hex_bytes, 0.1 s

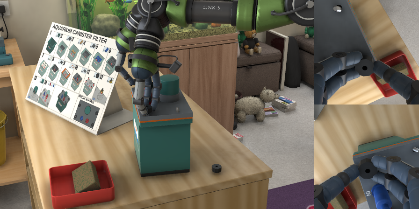R -62 457 1211, 7 100 4, 100 -7 0, 13, tips 0 -17 144, 12 15 146, -12 13 146. L -33 465 1039, 0 100 4, -36 4 -93, 12, tips 0 15 143, 12 -14 144, -12 -14 144. Base. Camera 672, -1 40 92, 100 2 0

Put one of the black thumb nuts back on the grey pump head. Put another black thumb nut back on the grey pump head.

7FE7FE80A800800800FFF800800800800800800800800800800800800800800800FFF800800800800800800800800800800800800
